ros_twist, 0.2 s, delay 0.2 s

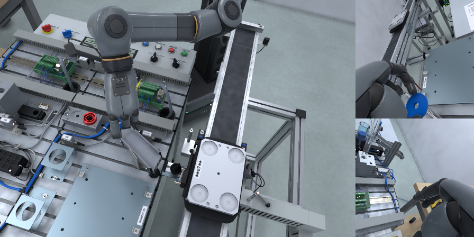R 607 3 1134, 0 0 -100, 100 0 0, 96, tips 17 -13 122, 29 106 124, 6 107 125, -18 107 121. L 644 566 981, 0 1 -100, -25 -97 -1, 19, tips 17 -22 108, 26 -71 109, 6 -44 65, -13 -42 58. Camera 710 878 1514, -31 -42 -85, -87 49 8

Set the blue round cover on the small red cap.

right_twist: {linear: {x: 0.000, y: 0.000, z: 0.000}, angular: {x: 0.00, y: 0.00, z: 0.00}}
right_gripper: {position: 0.096}
right_thumb: {thumb_x: 0.000, thumb_y: 0.000, thumb_z: 0.000}
right_index: {index_x: 0.000, index_y: 0.000, index_z: 0.000}
right_middle: {middle_x: 0.000, middle_y: 0.000, middle_z: 0.000}
right_ring: {ring_x: 0.000, ring_y: 0.000, ring_z: 0.000}
left_twist: {linear: {x: 0.056, y: -0.143, z: -0.056}, angular: {x: 0.00, y: -0.01, z: 0.05}}
left_gripper: {position: 0.004}
left_thumb: {thumb_x: 0.000, thumb_y: 0.000, thumb_z: 0.000}
left_index: {index_x: 0.000, index_y: 0.000, index_z: 0.000}
left_middle: {middle_x: 0.000, middle_y: 0.000, middle_z: 0.000}
left_ring: {ring_x: 0.000, ring_y: 0.000, ring_z: 0.000}
